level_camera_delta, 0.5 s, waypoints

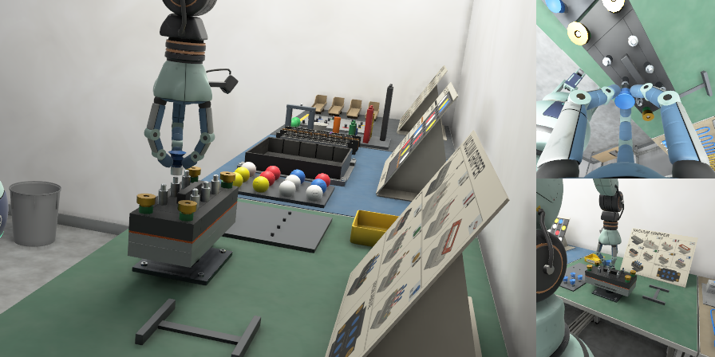R -117 229 995, 0 100 0, 19 0 -98, 18, tips 0 -17 146, 14 8 146, -15 9 146. Base. Camera 401, 3 24 97, 99 -10 0

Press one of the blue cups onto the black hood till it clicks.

R500505500500500500485t500513494i486491492m514491492
